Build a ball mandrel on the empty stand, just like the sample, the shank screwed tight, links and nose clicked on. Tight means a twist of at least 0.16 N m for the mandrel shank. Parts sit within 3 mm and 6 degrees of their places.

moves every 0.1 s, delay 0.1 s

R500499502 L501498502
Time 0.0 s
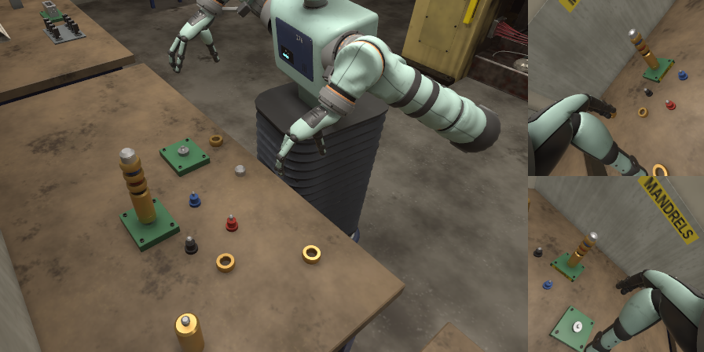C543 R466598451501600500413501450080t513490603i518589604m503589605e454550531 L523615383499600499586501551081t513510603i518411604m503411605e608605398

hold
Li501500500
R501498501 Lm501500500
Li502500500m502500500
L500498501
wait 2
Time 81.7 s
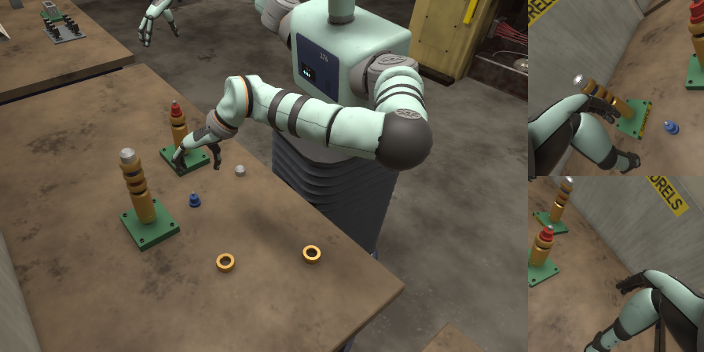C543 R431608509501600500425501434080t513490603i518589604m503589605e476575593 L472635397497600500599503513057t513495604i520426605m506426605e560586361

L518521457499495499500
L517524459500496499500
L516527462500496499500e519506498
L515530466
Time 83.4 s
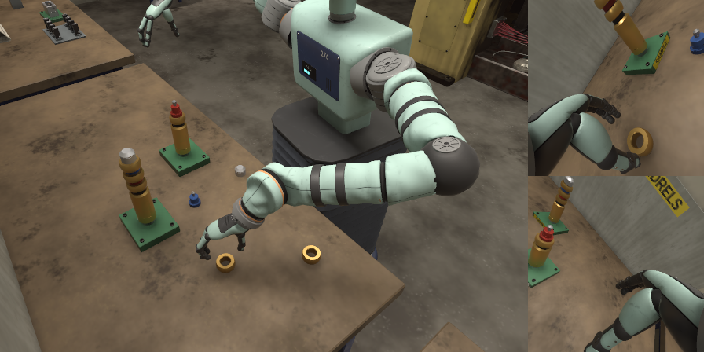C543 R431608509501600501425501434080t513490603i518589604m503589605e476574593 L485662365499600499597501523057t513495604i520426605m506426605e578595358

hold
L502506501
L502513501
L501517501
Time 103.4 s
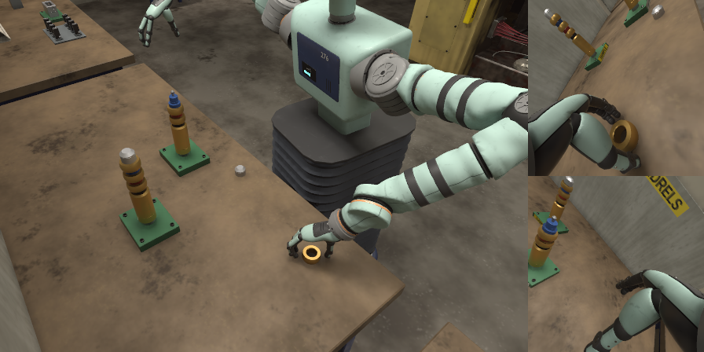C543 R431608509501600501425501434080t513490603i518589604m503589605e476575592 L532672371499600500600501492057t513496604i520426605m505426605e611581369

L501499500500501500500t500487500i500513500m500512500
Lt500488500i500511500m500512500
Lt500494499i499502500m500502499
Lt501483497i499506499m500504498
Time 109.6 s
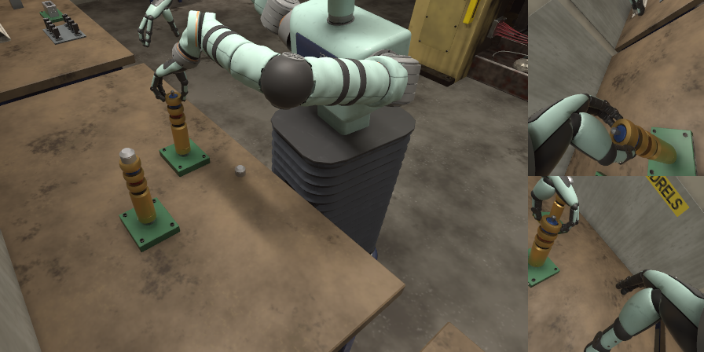C543 R431608509501600500425501434080t513490603i518589604m503589605e476575592 L447624455499600500600501493037t512486605i521436605m506436605e516578393

Lt500501500i500498500m500498500
L502498499500499500500t500502500i500497500m500497500
L502497499t500508500i500493500m500493500
L502495500t500506500i499494500m500494500
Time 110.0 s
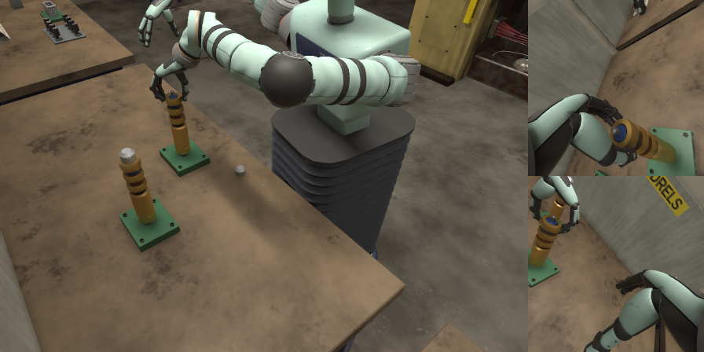C543 R431608509501600500425501434080t513490603i518589604m503589605e476575592 L447624455499600499600501494043t512488605i521433605m506433605e516577393

L501488500t501504500i499497500m500497500
L502480499
L507471498
L515467495500501501500
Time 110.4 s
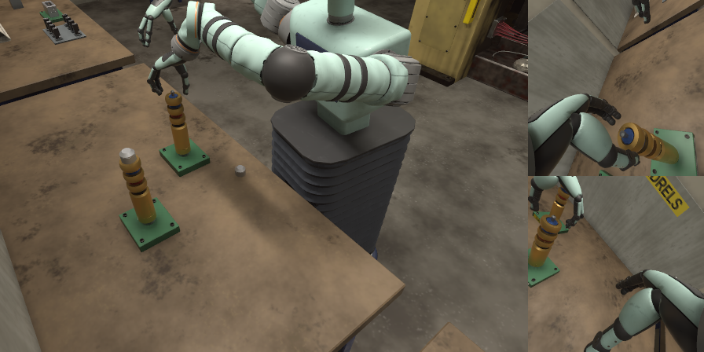C543 R431608509501600500425501434080t513490603i518589604m503589605e476575592 L448618455499600499600501494052t513493605i520429605m506429605e517575394

L529477490500505501500
L542493484500508500500t500499500
L546509482500511500500
L545521483500513500500
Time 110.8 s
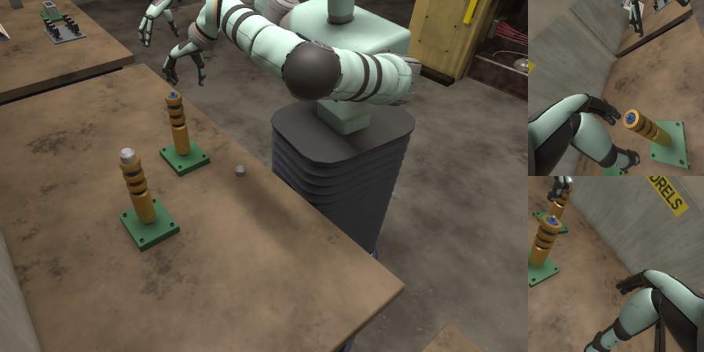C543 R431608509501600500425501434080t513490603i518589604m503589605e476575592 L461611450497600500599503486051t513493605i520429605m506429605e526570386

L542530485500514499500
L537535487500515499500
L532541489501515500500
L528545490501515500500
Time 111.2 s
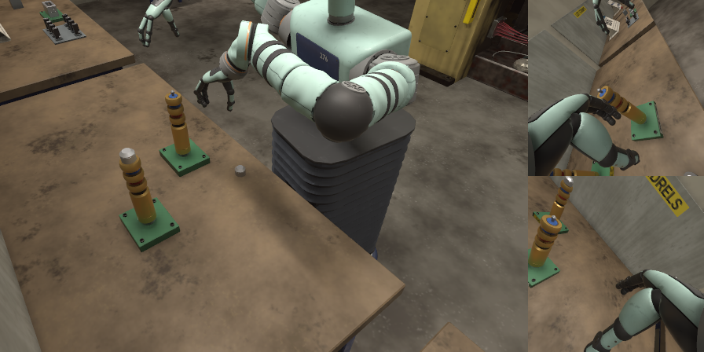C543 R431608509501600500425501434080t513490603i518589604m503589605e476575592 L478625444496600500593504465051t513492605i520429605m506429605e537580372

L523547490500514500500
L518548492500513500500
L513548495500512500500
L509545498500509500500
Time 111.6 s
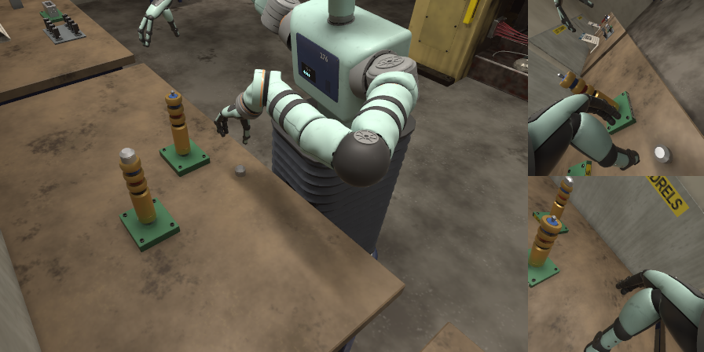C543 R431608509501600500425501434080t513490603i518589604m503589605e476575592 L487644441496600501585505448051t513492605i520429605m506429605e546597364

L506536499500505500500
L504524500500502500500
L502511500500501500500
L501502500
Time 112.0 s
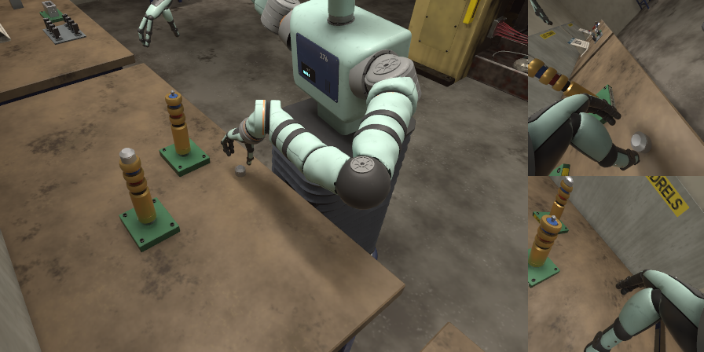C543 R431608509501600500425501434080t513490603i518589604m503589605e476575592 L489661440496600502580504440051t513492605i520429605m506429605e549609363

hold
hold
L501506500
L501513500
L501517500
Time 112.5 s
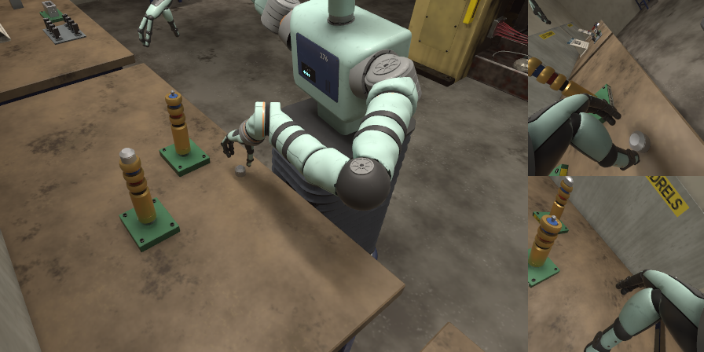C543 R431608509501600500425501434080t513490603i518589604m503589605e476575592 L489662440496600502580505440051t513492605i520429605m506429605e549611363

L502519500
L502516500
L501510500
L501504500
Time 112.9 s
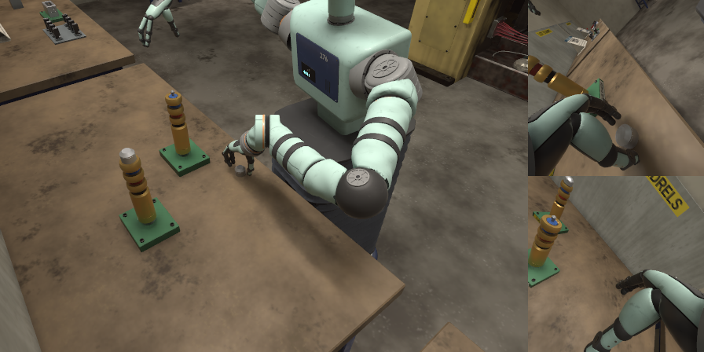C543 R431608509501600501425501434080t513490603i518589604m503589605e476575592 L489671440496600502580504440051t513492605i520429605m506429605e550617364

hold
L501499500
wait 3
Lt500495500i500506500m500506500
Lt500489500i500511500m500511500
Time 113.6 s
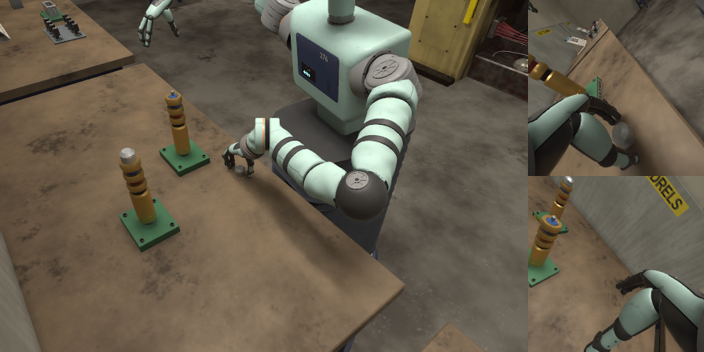C543 R431608509501600500425501434080t513490603i518589604m503589605e476575592 L489672440496600502580504440051t513492605i520429605m506429605e550618364

L501498500500501500500t500488500i500512500m500512500
Lt500489500i500512500m500512500
L502499500t500490500m500505500
Lt500496500i500505500m500505500
